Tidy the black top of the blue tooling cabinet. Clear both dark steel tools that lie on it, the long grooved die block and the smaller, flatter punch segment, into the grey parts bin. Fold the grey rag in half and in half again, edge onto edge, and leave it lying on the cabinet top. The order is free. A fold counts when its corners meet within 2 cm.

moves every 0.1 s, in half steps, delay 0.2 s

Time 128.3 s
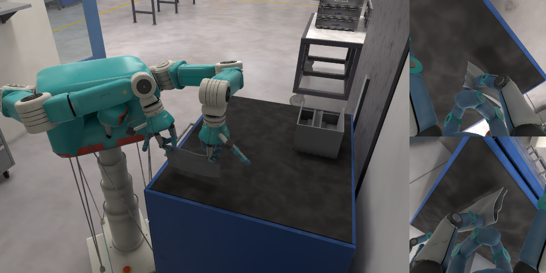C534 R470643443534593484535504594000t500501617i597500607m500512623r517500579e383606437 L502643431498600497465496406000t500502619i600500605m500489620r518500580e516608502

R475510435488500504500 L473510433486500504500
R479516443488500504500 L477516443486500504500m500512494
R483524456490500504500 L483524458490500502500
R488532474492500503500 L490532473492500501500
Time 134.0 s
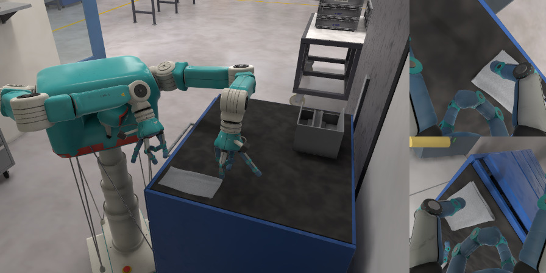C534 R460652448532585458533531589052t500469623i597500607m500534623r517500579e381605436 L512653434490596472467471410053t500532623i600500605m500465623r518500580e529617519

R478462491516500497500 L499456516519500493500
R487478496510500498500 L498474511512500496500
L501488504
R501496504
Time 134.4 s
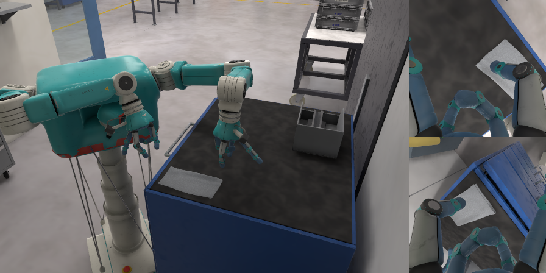C534 R454644446534589470534518592052t500469623i597500607m500534623r517500579e373603430 L512644437495599486465485407053t500532623i600500605m500465623r518500580e525610514

hold
hold
hold
R485490492502502502500 L490500502500484500500
R469480485507504503500 L480502501502468500500
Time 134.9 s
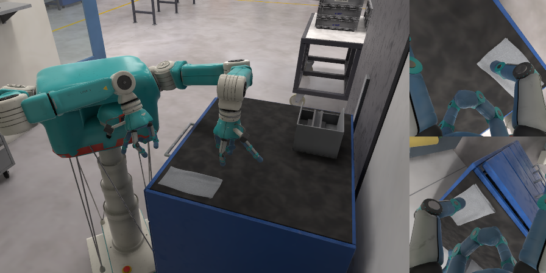C534 R454643446534589471534517592052t500469623i597500607m500534623r517500579e372603430 L512644437495599487465486407053t500532623i600500605m500465623r518500580e524610513

R458474480511504502500 L474500500502462502500
R456474479511504504500e461488484 L475500498502462502500
R454472477511506506500 L478500500502462502500
R451470475513506506500 L478500502504462501500
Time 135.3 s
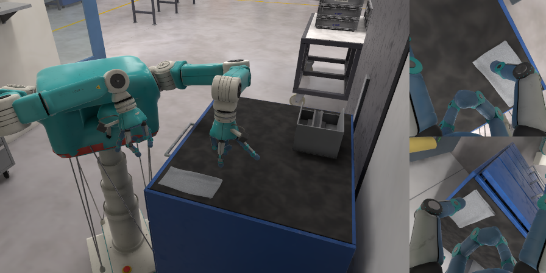C534 R449640443532591474536514592052t500469623i597500607m500534623r517500579e367602427 L509644437497599488483487402053t500532623i600500605m500465623r518500580e524609512

R447470474513506506500 L476500502504462501500
R447468472513506506500 L476500500502462500500
R447470472513506506500 L478500500502462500500
R447472472511506508500 L478500500502462502500
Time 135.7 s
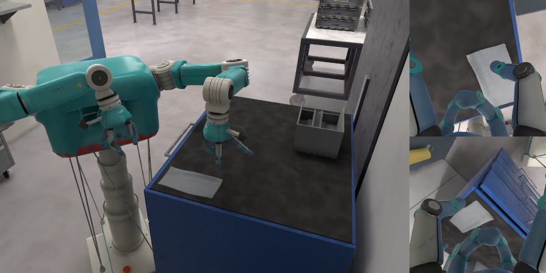C534 R438635437528594481539507592052t500469623i597500607m500534623r517500579e358600424 L504645437499599490512490401053t500532623i600500605m500465623r518500580e522609510

R445474472510506511500 L476500500502462502500
R445476470510506511500 L476500502504462501500
R445478470508506513500 L478500502504462501500e488488490
R447480470506506513500e467488499 L478500500502462502500e488490490
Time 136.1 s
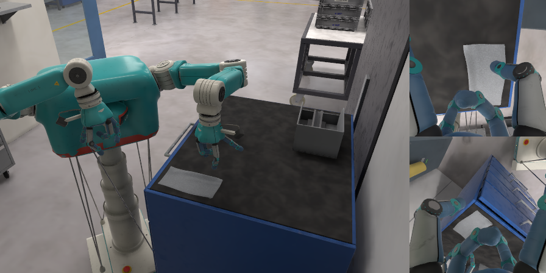C534 R427629431521597489543501590052t500469623i597500607m500534623r517500579e349600422 L499646436501600492539492408053t500532623i600500605m500465623r518500580e520608508

R447482472506506513500e464474506 L478500500502462502500
R449482472506504513500e463472508 L476500502502462502500
R451484475506504511500e467476507 L478500500502462502500
R458486478506504509500e473478508 L478500500502462502500
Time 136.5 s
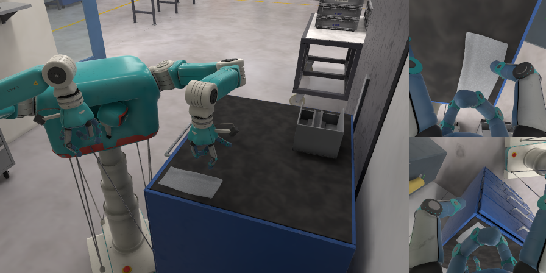C534 R415626425512599494547500588052t500469623i597500607m500534623r517500579e341597422 L495646436501600495564495423053t500532623i600500605m500465623r518500580e518606506

R463486482504504510500e479482507 L478500500502462502500
R467488483504504510500e481484507 L476500502502464500500
R471490484503502508500e483480509 L478500502502462500500
R476492488503502506500e485486506 L478500500504464501500
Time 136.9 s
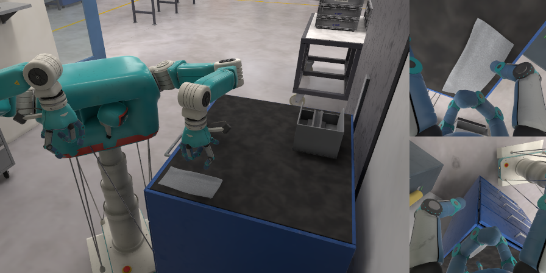C534 R405623419504600498549500587052t500469623i597500607m500534623r517500579e335592423 L490647436501600497583498444053t500532623i600500605m500465623r518500580e516606503

R485492494 L486500500502478502500
hold
hold
hold
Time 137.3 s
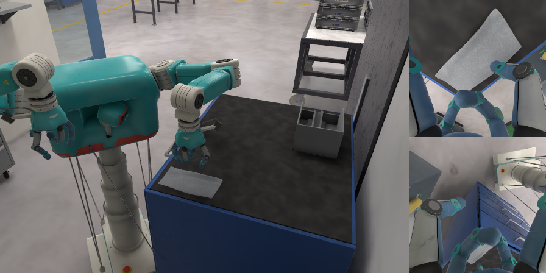C534 R400622416500600500551500586052t500469623i597500607m500534623r517500579e332589424 L486648435500600500594500465053t500532623i600500605m500465623r518500580e514605501

Lt500495500m500508500
hold
hold
hold
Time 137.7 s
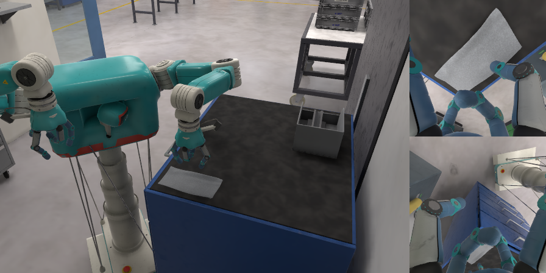C534 R400622416500600500551500586052t500469623i597500607m500534623r517500579e332589424 L486648435500600500594500465051t500531623i600500605m500466623r518500580e514605501

hold
hold
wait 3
L494522503
L490546504500502500500
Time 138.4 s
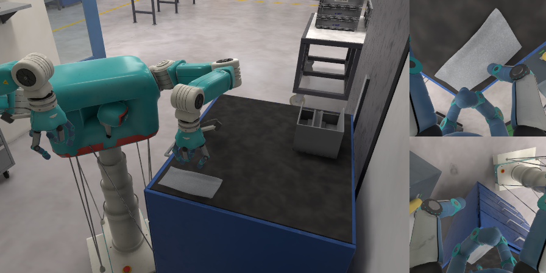C534 R400622417500600500551500586052t500469623i597500607m500534623r517500579e332589424 L486648436500600500594500465040t500527623i600500605m500473623r518500580e514605501

L490556504500504500500
L492552501500504500500
L494542501
L498532502
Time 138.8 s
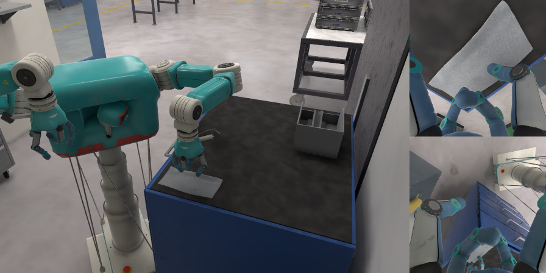C534 R400622416500600500551500586052t500469623i597500607m500534623r517500579e332589424 L484657436500600500593500464040t500527623i600500605m500473623r518500580e515609501

L498516502
hold
hold
hold
